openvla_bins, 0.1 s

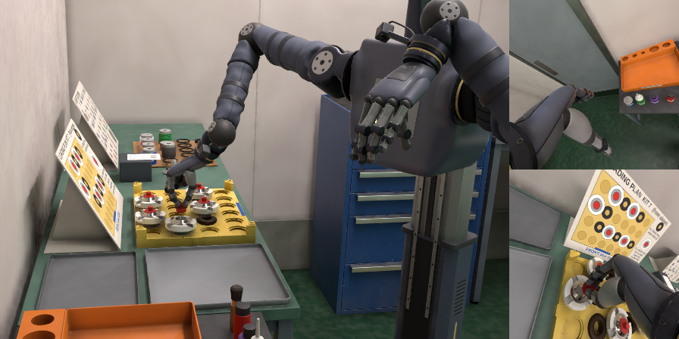R -199 86 1783, -4 96 28, -98 -9 17, 6, tips 15 34 124, 24 53 125, 6 57 125, -10 42 58, -22 41 53. L 200 -33 1033, -3 96 28, 76 -16 63, 96, tips 15 12 123, 21 -106 124, 4 -106 125, -13 -107 122, -28 -104 102. Base. Camera 1524, 3 -96 -28

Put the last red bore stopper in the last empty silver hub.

128 133 129 126 128 129 0 128 128 128 128 128 128 128 128 128 128 128 128 128 128 127 128 128 128 128 128 128 255 128 128 128 128 128 128 128 128 128 128 128 128 128 128 128 128 128 128
